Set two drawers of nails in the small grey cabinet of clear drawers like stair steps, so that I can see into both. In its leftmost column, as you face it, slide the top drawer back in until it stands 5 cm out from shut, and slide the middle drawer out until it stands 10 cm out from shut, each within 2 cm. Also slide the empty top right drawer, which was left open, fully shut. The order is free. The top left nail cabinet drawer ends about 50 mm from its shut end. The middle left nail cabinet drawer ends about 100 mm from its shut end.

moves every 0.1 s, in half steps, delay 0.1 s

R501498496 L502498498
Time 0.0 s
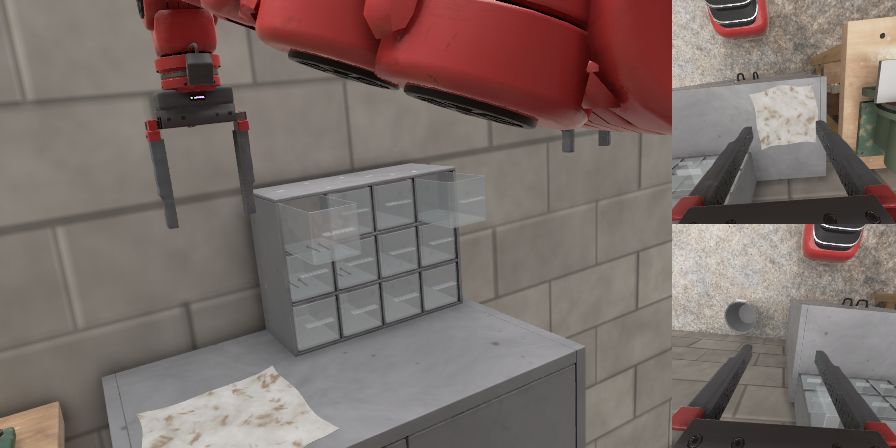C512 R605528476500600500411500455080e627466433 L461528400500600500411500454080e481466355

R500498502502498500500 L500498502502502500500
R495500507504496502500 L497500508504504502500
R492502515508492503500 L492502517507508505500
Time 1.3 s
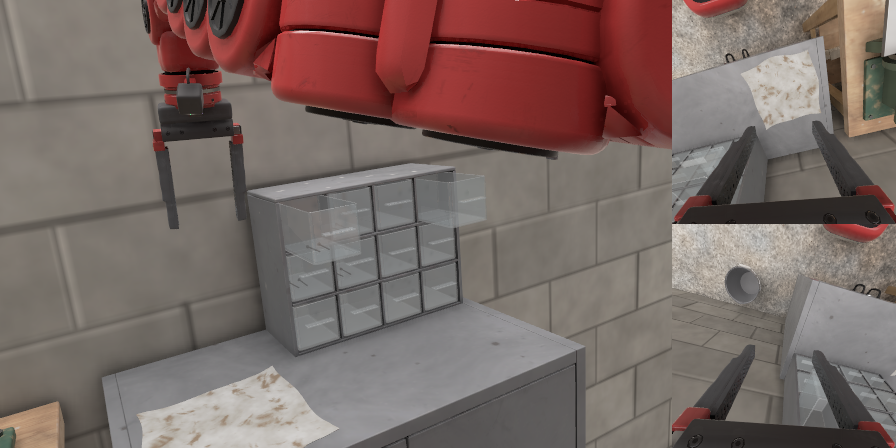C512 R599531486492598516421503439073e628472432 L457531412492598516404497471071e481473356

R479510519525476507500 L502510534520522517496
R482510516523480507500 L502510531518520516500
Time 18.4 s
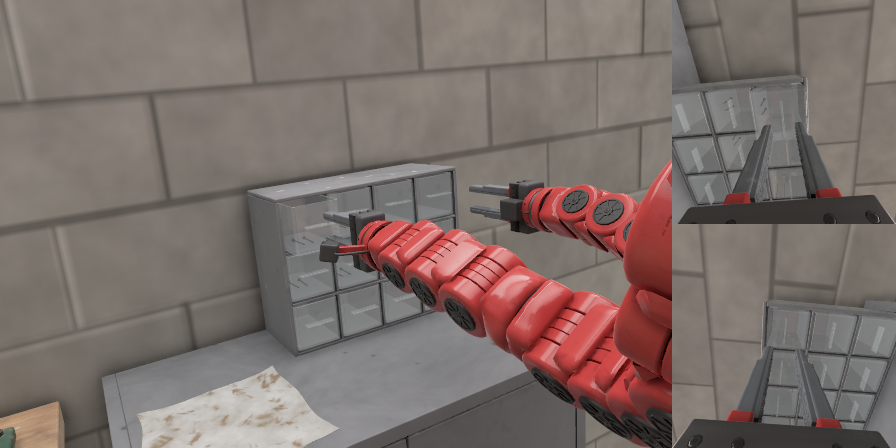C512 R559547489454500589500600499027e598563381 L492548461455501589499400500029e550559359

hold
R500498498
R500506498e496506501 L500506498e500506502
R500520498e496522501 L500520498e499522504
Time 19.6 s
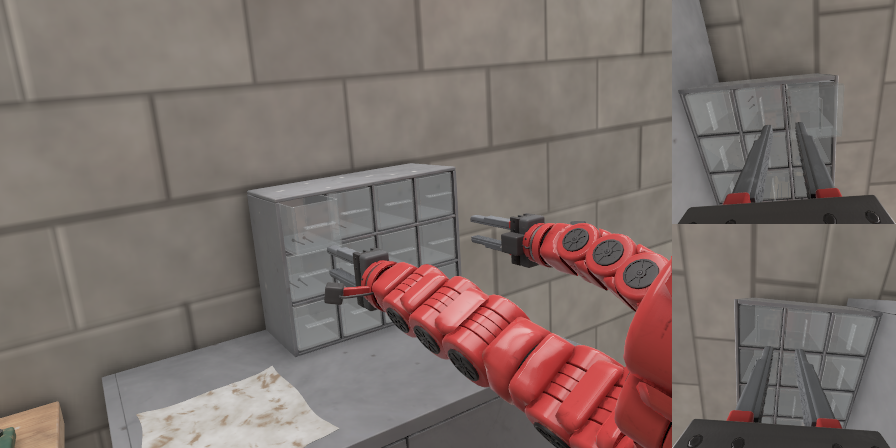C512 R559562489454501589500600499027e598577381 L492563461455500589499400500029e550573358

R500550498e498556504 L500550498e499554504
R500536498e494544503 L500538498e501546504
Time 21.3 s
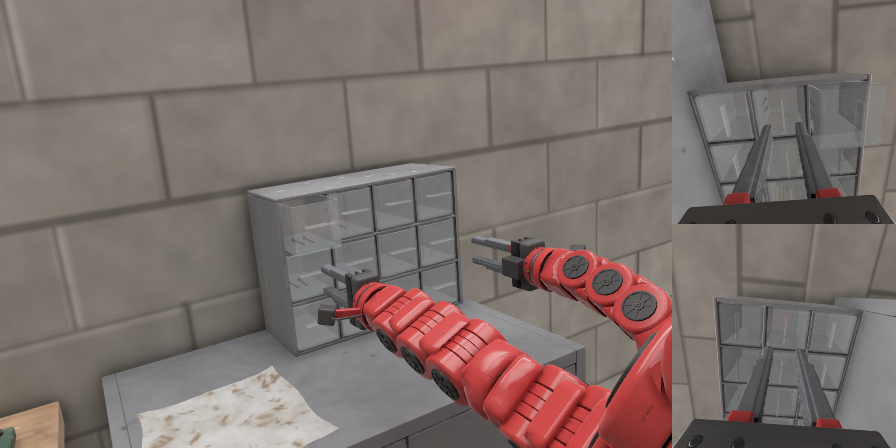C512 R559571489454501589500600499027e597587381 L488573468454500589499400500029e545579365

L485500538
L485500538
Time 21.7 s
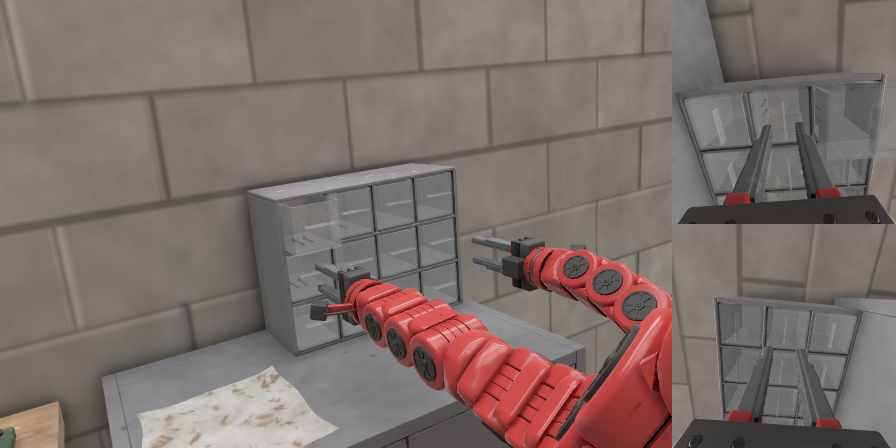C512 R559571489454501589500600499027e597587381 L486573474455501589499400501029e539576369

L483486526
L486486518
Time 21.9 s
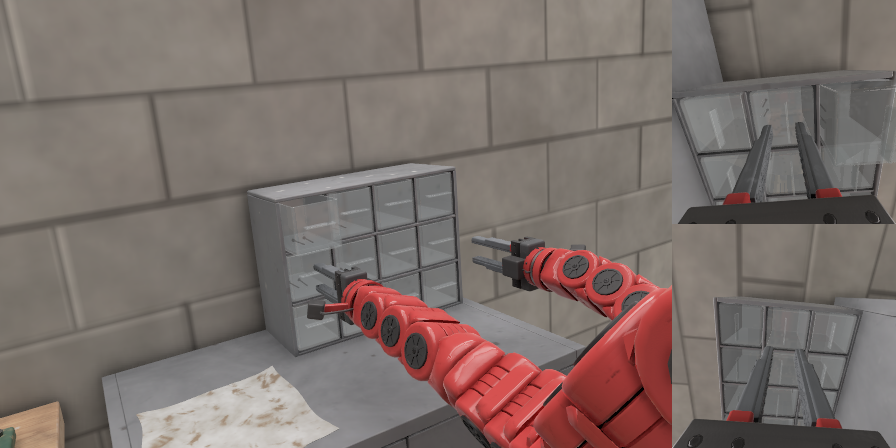C512 R559572489454501589500600499027e597587381 L484574478455501589500400501029e536578371

L491488511
R502498498
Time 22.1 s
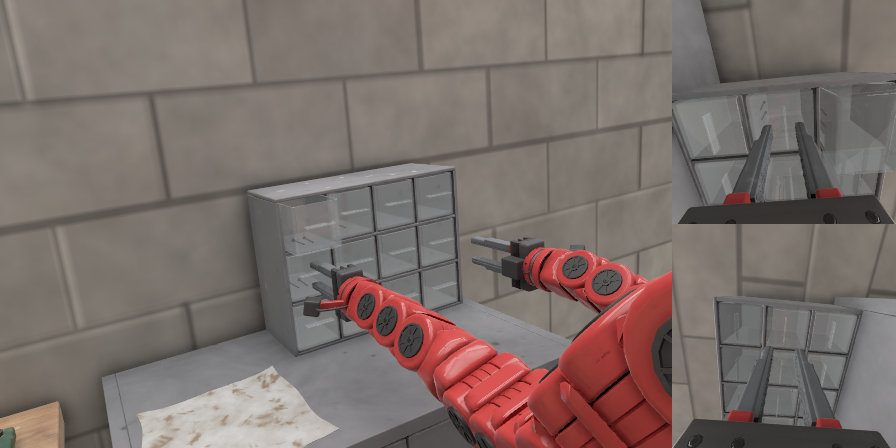C512 R559572489454501589500600499027e597587381 L483573479455500589500400500029e533578372

hold
hold
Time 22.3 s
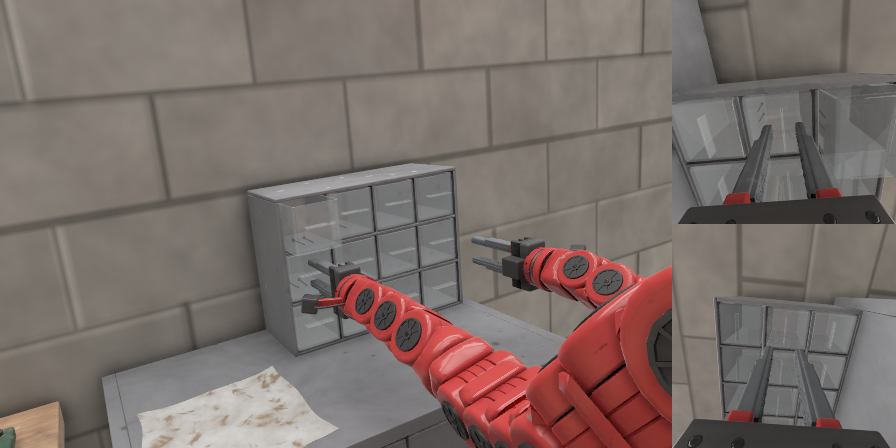C512 R559572489454501589500600499027e597587381 L482572480455500589500400500029e532577373

hold
hold
hold
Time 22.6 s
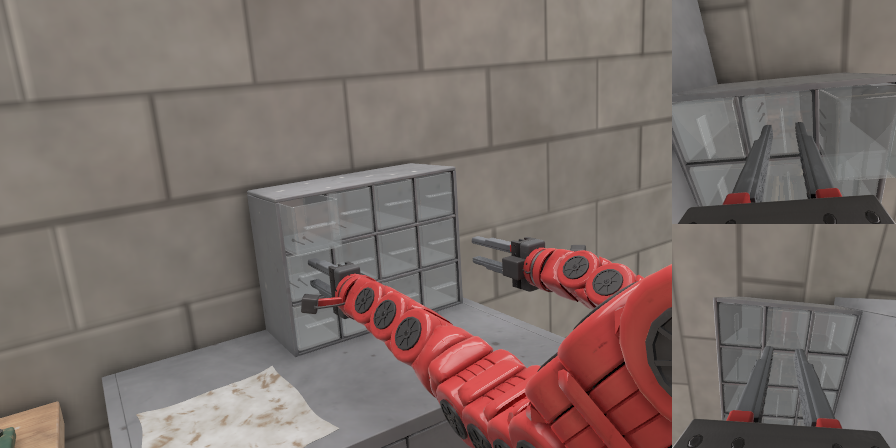C512 R559572489454501589500600499027e597587381 L482573480455500589499400500029e532577373

L501496496
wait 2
L501496494500500500494
hold
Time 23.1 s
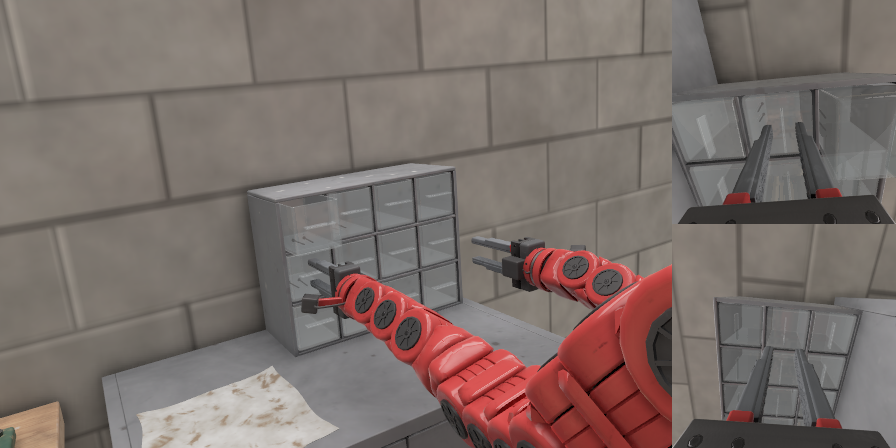C512 R559572489454501589500600499027e597587381 L482573480455500589499400500029e532577373

L501496496500500500494
L499496496500500500494
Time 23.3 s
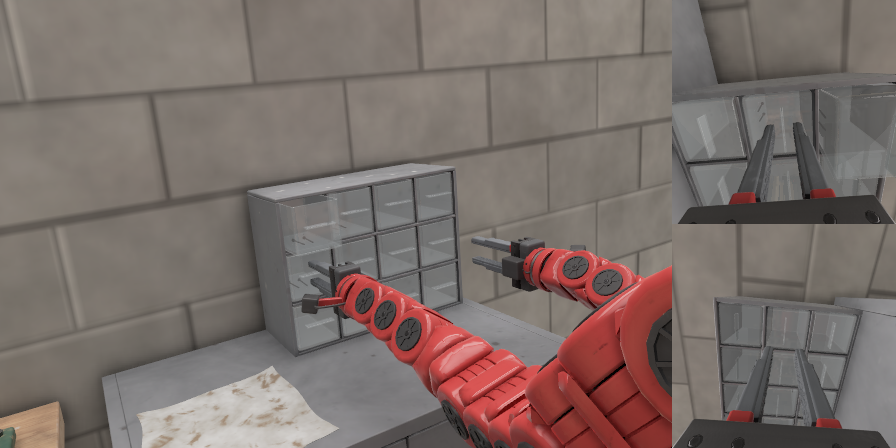C512 R559572489454501589500600499027e597587381 L482573480455500589499400500023e532577373

L499496496500500500494
L501496496500500500494
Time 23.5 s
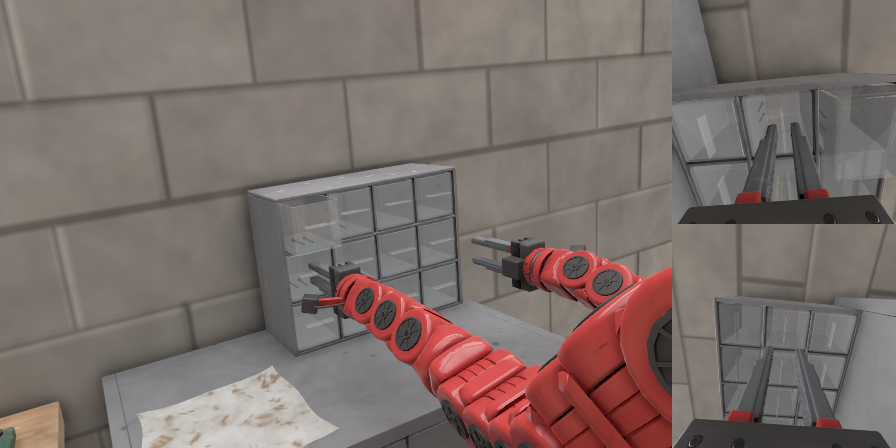C512 R559572489454501589500600499027e597587381 L482573480454500589499400500017e532577373

L501496496500500500495
L501496496500500500497
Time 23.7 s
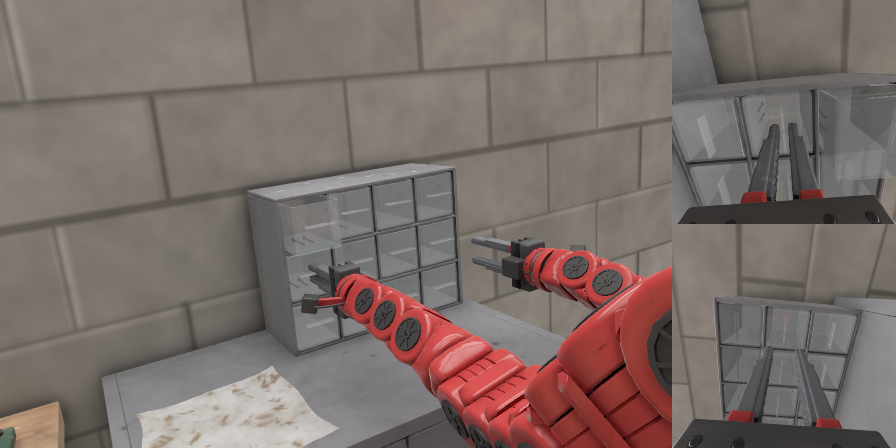C512 R559572489454501589500600499027e597587381 L482572480454501589499400500011e532577373

L501496496500500500497
hold
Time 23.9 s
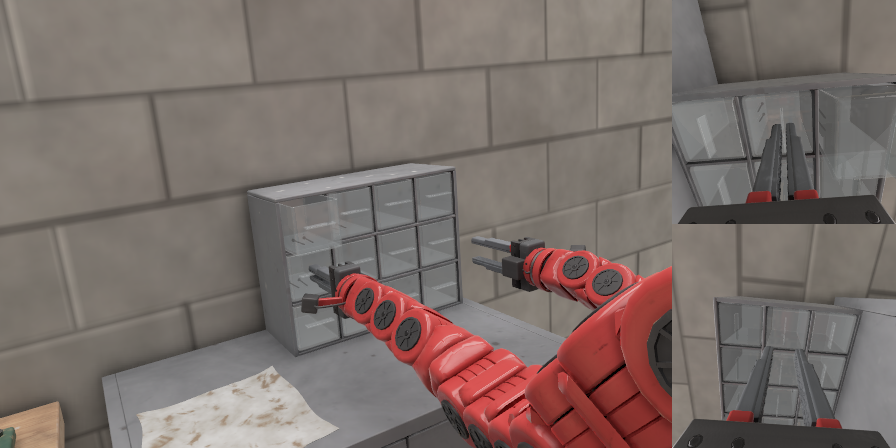C512 R559572489454501589500600499027e597587381 L482573480454501589499400500003e532577373

L501494496500500500497
hold
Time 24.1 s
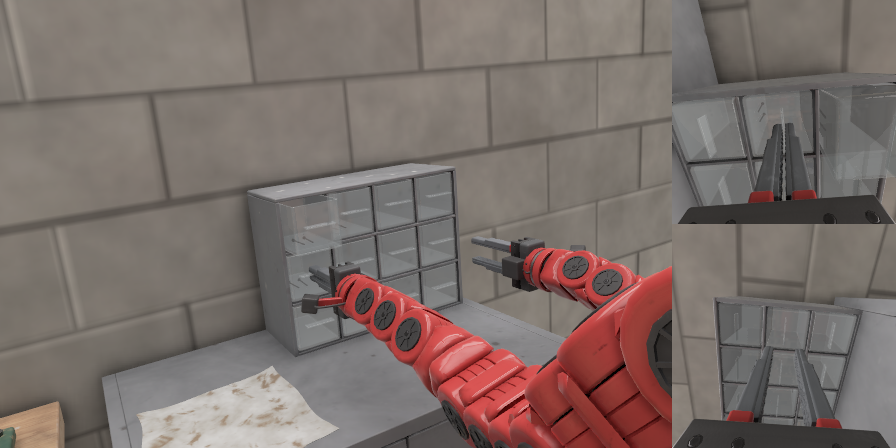C512 R559572489454501589500600499027e597587381 L482573480454501589499400500003e533577373

hold
L501494496500500500504
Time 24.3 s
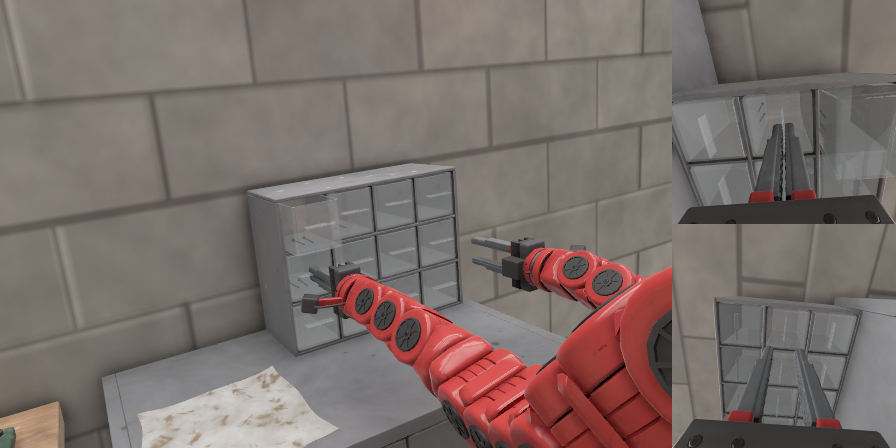C512 R559572489454501589500600499027e597587381 L482573480454501589499400500003e533577373

hold
hold
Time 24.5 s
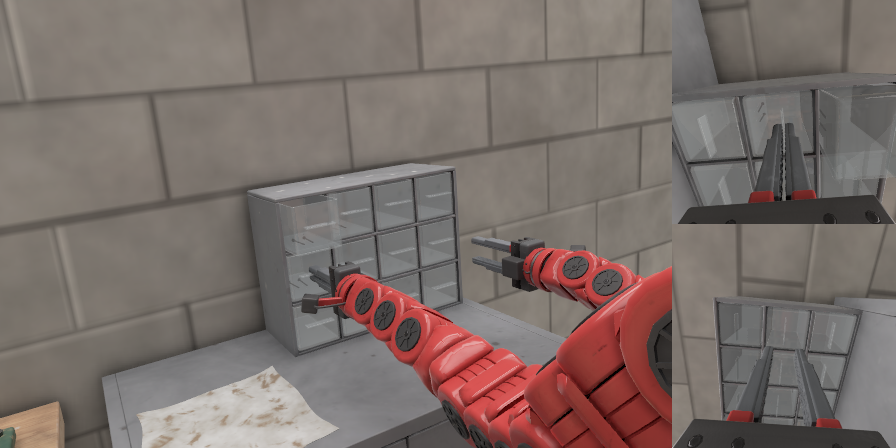C512 R559572489454501589500600499027e597587381 L482573480454501589499400501003e533577373

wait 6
L501492496
hold
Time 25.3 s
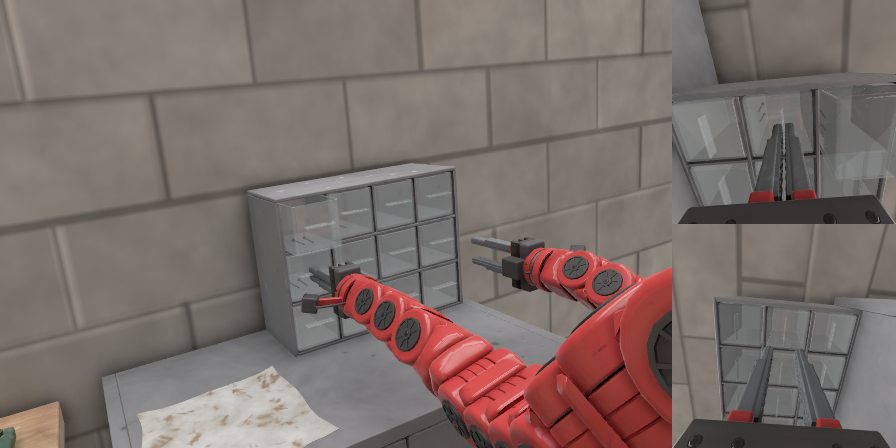C512 R559572489454501589500600499027e597587381 L482573480454501589499400501003e533577373

hold
hold
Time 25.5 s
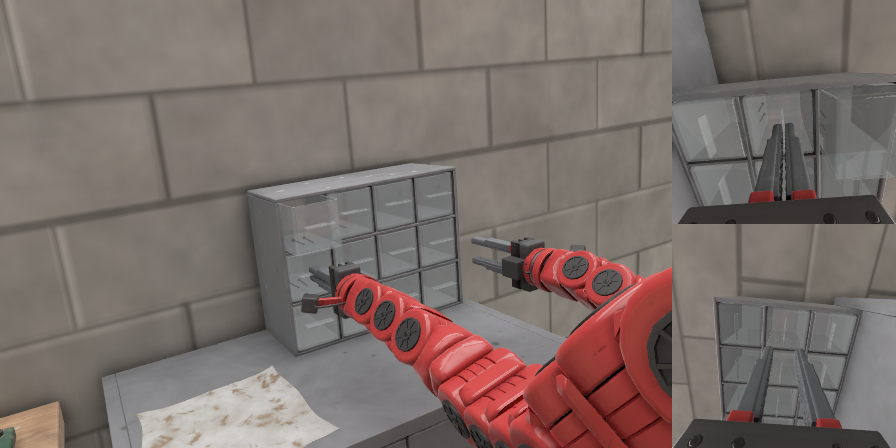C512 R559572489454501589500600499027e597587381 L482573480454501589499400501003e533577373

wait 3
L501494496
hold
Re500500502 L501492494e490510499
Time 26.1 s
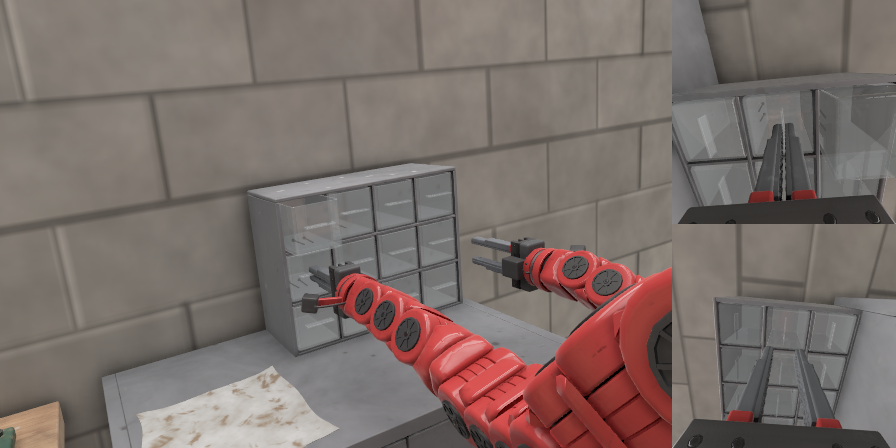C512 R559572489454501589500600499027e597587381 L482573480454501589499400501003e533577373

L503492490
L506492487
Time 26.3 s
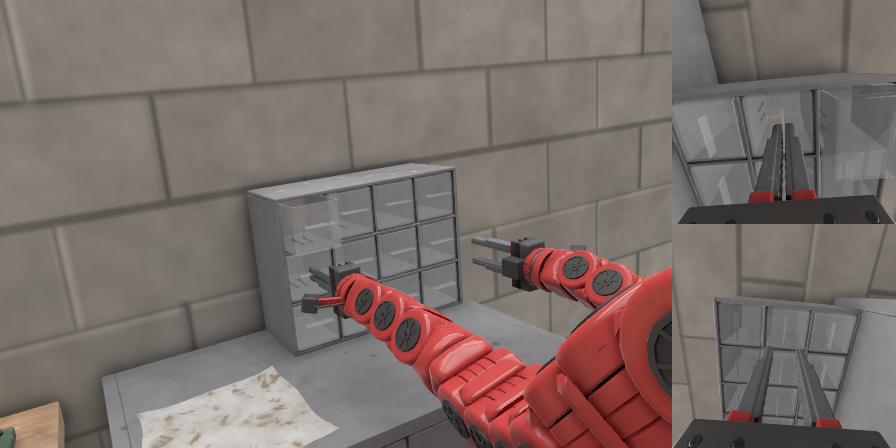C512 R559572489454501589500600499027e597587381 L482573480454501589499400501003e533577373

L506494483
R501496496 L507494479
